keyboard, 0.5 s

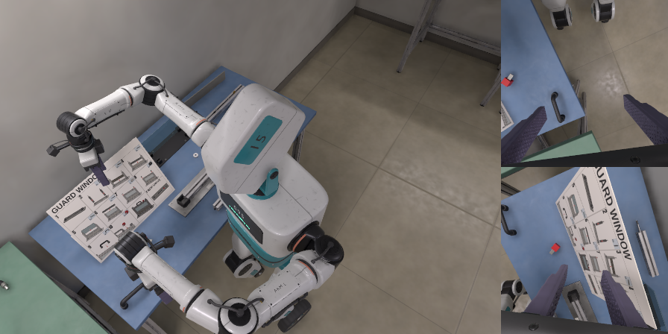R -519 1013 676, 0 100 -1, -41 1 91, 56. L -293 1056 324, 0 100 0, 63 0 -78, 128. Base. Camera 2116, -1 82 57, 100 1 0

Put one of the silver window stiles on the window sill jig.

R> a28 w48 e41
